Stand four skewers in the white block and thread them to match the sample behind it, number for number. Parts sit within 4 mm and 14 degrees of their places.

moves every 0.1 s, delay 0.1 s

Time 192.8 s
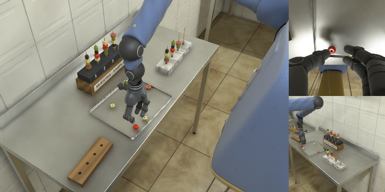C545 R495749470500600501555499584030t500473676i515526678m485526678e540609551

hold
hold
hold
R501505496
R501513494
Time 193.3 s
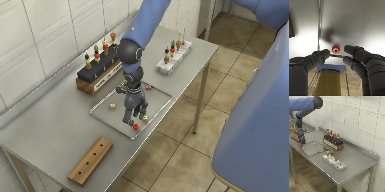C545 R494750468500600500551500586030t500473676i515526678m485526678e538610549

R501517494
R501516496
R502514498
R501511499
R500506499
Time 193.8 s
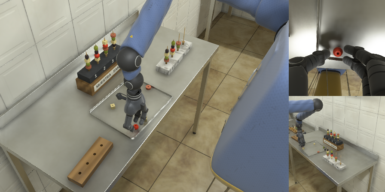C545 R494758466500600500551499586030t500473676i515526678m485526678e536616548

R500502498
hold
Rt500504500i500495500m500495500
Rt500505500m500494500
Ri500495500m500494500
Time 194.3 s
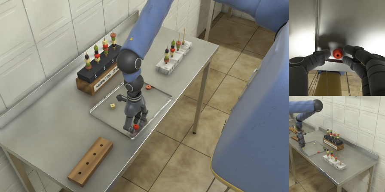C545 R494760466500600500551500586027t500475676i515524678m485524679e536618548

Rt500505500i500494500m500494500
Rt500505500i500495500m500494500
Rt500505500i500494500m500494500
Rt500501499i500498499m500498499
Rt500504498i500497498m500496498
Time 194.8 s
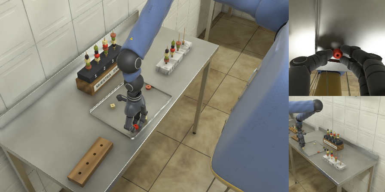C545 R494759466500600500551500586016t500479677i515518679m485518679e536618548

hold
Rt500505498i500497499
Rm500496499
R500498499
R500491499
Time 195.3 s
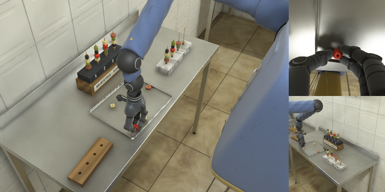C545 R494760466500600500551500586015t500480676i515517678m485517679e536618548

R501484500
R505478509500503500500e513483510
R510476521500507500500e523480518
R515476534500511500500e536482526
R518477542500514500500e544482530
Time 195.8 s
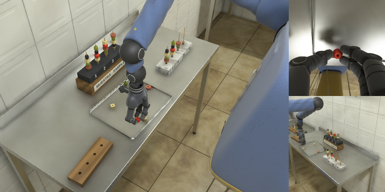C545 R497750472500600500557500582015t500480676i515517678m485517679e541612552

R521482545500515500500
R519480546500515500500
R520483544500515499500
R520483545500515499500
R520482546501515499500e552488521
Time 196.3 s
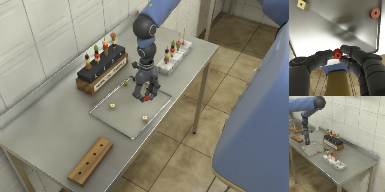C545 R507741497499600500577501564015t500480676i515517678m485517679e566604567

R520483546501515500500e552488518
R519483546501515500500e550490515
R520483545500515499500e551493514
R520483546500515499500e551494512
R520483546501515500500e549495509
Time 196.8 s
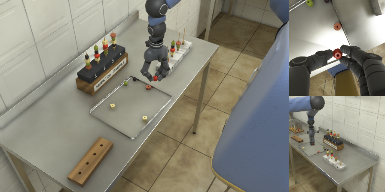C545 R517732522500600500591501541015t500480676i515517678m485517679e594598577

R520483546501515500500e548496507
R520483545501515499500e546499506
R520484546500515499500e544499504
R520485546501515500500e542498502
R520485546501515500500
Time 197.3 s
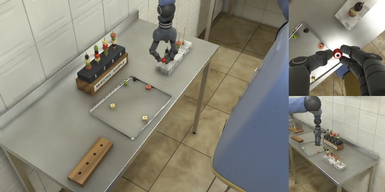C545 R528725547500600499599500514014t500480676i515517678m485517679e619596580

R520485547501515500500
R520486547500515499500
R520487547500516499500e531501499
R520488547501515499500e525500498
R520489547501515500500e525503498
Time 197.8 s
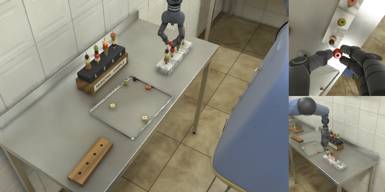C545 R538718573500600499599500486014t500480676i515517678m485517679e639596580

R521491547501515500500e523506498
R521492547501515500500e518505498
R519494541501515499500e513503498
R515495535501515499500
R510497524502512499500
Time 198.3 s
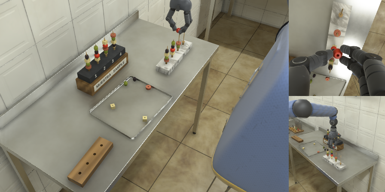C545 R548715597500600499592500460014t500480676i515517678m485517679e650598579

R507497515501509500500
R504498506501505500500
R502498501501502500500t500504499i500498500m500495498
hold
hold
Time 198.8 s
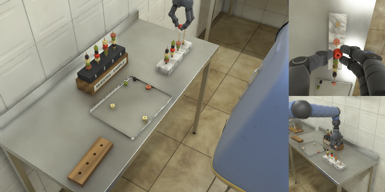C545 R551714604500600500586500449014t500480676i515517678m485517678e652599579

hold
R500504500
R499510501
R500513501
R500511500
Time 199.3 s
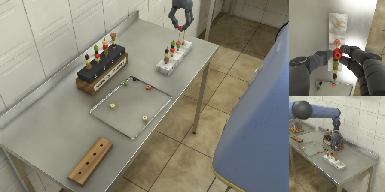C545 R550717604500600500586500450014t500480676i515517678m485517678e651599579

R500509499
R500508498
R500508498
R500509498
R500512498e493504502
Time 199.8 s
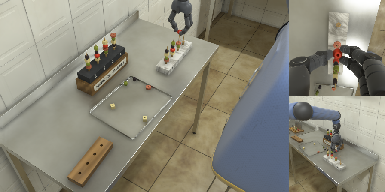C545 R550723604500600500586500450014t500480676i515517678m485517678e650602580

R500515499e492505502
R500517499e494504501
R501518498e496507501
R501516498
R500514498
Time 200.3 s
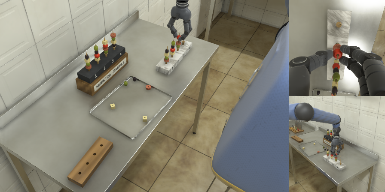C545 R550732604500600500586500450014t500480676i515517678m485517678e648603580

R500511498
R500505498t500503499m500497499
Rt500501500i500499500m500499500
Rt500499500i500501500m500501500
R500498499t500498500i500503500m500502500
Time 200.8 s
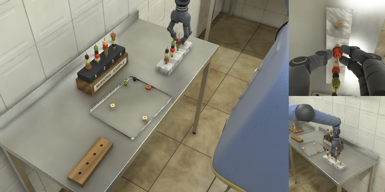C545 R550737604500600500586500450015t500479677i515517678m485517679e646605581

Rt500497500i500504500m500503500
Rt500496500i500505500m500504500
Rt500495500i500507500m500507500
hold
Rt500498500
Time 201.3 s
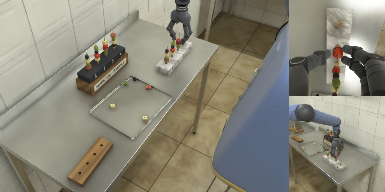C545 R550737604500600500586500450027t500474677i515523678m485523679e646605581

hold
hold
hold
R500486498
R500473497t500501500i500499500m500498500
R498460492500502500500t500504499i500496499m500496499
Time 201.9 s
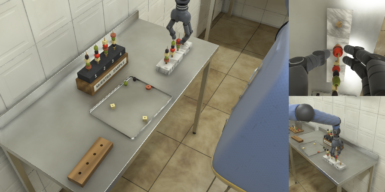C545 R550734604500600500586501450030t500473677i515526678m485526679e647605580

R494457485500504500500t500501500i500499500m500499500
R486465471500506499500t500501500i500499500m500499500e492488500
R479478457500506499500e484488501
R476487450500507499500e479492502
R476491450499507499500e477495502
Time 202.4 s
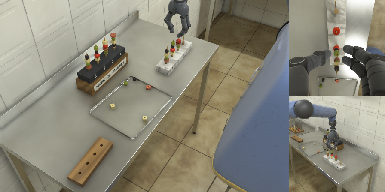C545 R544718591499600501582501442026t500475676i515524678m485523678e647599580

R474494450499507500500e473495502
R473497451499507500500
R471501452499507500500
R469506453499507500500
R467509455499507500500e457501500
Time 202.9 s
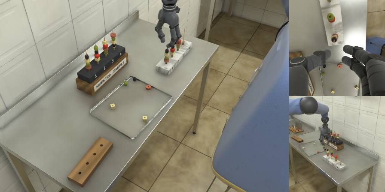C545 R530717566500600501573500432026t500475676i515524678m485523678e632596581

R467511457500507500500e456502499
R465512458500507501500e454504497
R465513459500507501500
R465514460499507501500
R465516461499507500500
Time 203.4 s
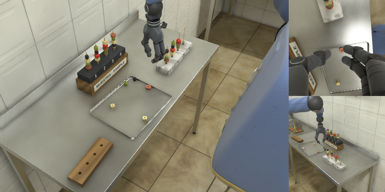C545 R511724544500600501564501423026t500475676i515524678m485523678e607597579

R465517462500507500500e452512491
R464518462500507501500e451512488
R464519462500507501500
R464519463500507501500
R464519463500507501500
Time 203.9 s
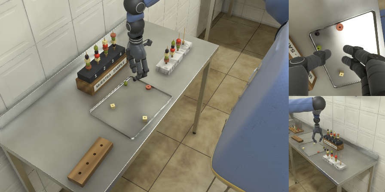C545 R493734524501600500553500415026t500475676i515524678m485523678e581603573

R464518464500507501500e454517480
R464520464500507501500e456518479
R464518464500507501500e457518477
R468517467500507501500
R472513472501507501500
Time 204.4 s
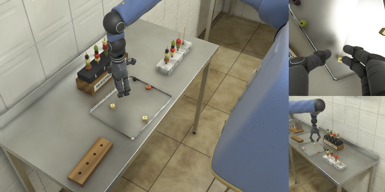C545 R476744508501600500543500410026t500475676i515524678m485523678e556612562

R481511480500506501500
R487506486500504501500
R494502493
R498500496500501500500
hold
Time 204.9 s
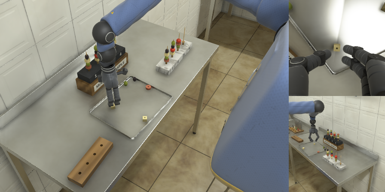C545 R466749498500600500535500406026t500475676i515524678m485523678e545618555

R501499499
hold
hold
R501506499
R502514500
R502518500
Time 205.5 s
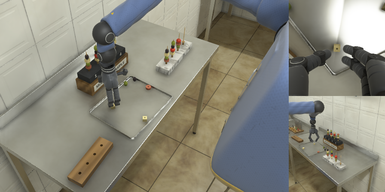C545 R466751498500600500534500406026t500475676i515524678m485523678e545619555

R501516500
R500514499
R500510499e498506498
R500505498
R500501498
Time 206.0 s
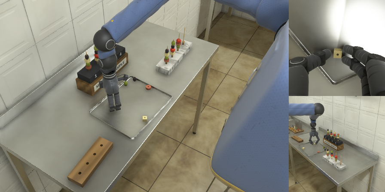C545 R466759499500600500534500406026t500475676i515524678m485523678e544624554

R501501498
hold
Rt500505500i500495500m500494500
hold
Ri500495500m500494500
Rt500505500i500495500m500494500
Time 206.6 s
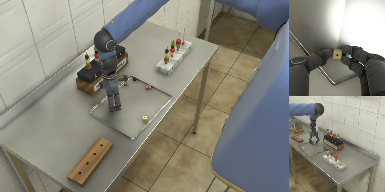C545 R466760499500600500534500406019t500479676i515521678m485519678e544624554

Rt500499500i500495500m500499500
Rt500499500i500494500m500500499
Rt500503499i500498499m500496498
Rt500507498i500499499m500494498
Rt500506498i500500499m500496499
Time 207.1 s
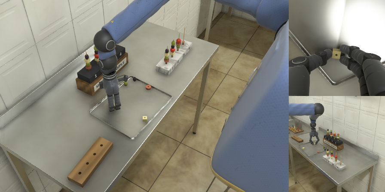C545 R466760499500600500534500406016t500478677i515516679m485517678e544624554

hold
Ri500498499m500496499
R500494499
R500487499
R503478502500499500500
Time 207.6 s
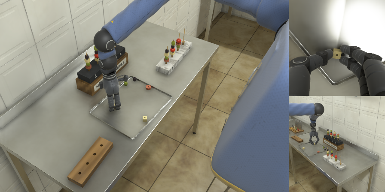C545 R466759499500600500534500406014t500480676i515517678m485517678e544624554

R508471507500497500500m500495499
R515467516500495500500i500497499
R523468525500493500500t500505499m500495498e530477519
R528471533500492500500m500494498e536476521
R531475536500492499500
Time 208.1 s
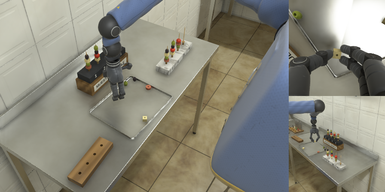C545 R472745506499600500540500408014t500480676i515517678m485517679e554614561

R531476537500492499500
R533480537500492499500t500505498
R533480537500492499500e543484517
R533480538500492499500
R532480537501492500500
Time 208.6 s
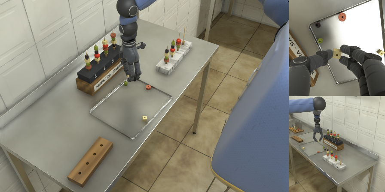C545 R488734526500600500554500416014t500480677i515517678m485517678e576604571

R533481538501492500500
R533482537500492499500e545489511
R533483538500492499500e544491509
R532484538500492499500e542492507
R533486539501492499500e543494506
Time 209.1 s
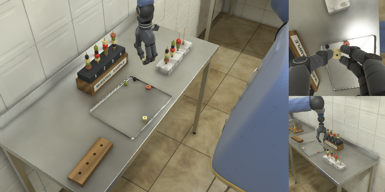C545 R505725547499600500566500424014t500480677i515517678m485517678e601598578

R534486539501492500500e542497504
R534487539500492500500e542499503
R534489539500492499500e540499502
R534489539501492499500
R534491539501492500500
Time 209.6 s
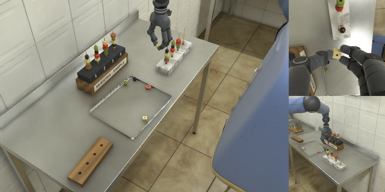C545 R521719566499600500575500434014t500480677i515517678m485517678e624595580

R534492539500492500500
R535493540500492499500e533502498
R535494540501492499500e530503498
R532495538501492500500e526505498
R528497532501492500500e521505498
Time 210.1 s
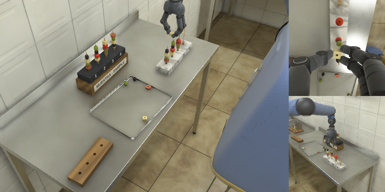C545 R541715590500600499585500447014t500480677i515517678m485517678e644597580

R522498524501493500500e514504498
R514498516501494500500e510501498
R507497508501496500500e504500499
R503498502e501501500
Re498503501
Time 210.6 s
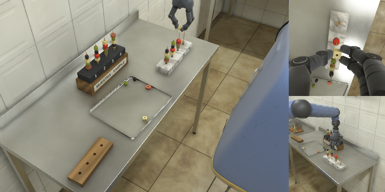C545 R551715603499600500591500458014t500481677i515517678m485517678e652597579

R501499498501500499500
hold
hold
hold
R500503501
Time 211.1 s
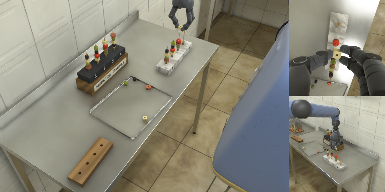C545 R551715603500600501591500458014t500480677i515517678m485517678e652598579

R499508503
R499511502
R499510500
R500508499
R501507498
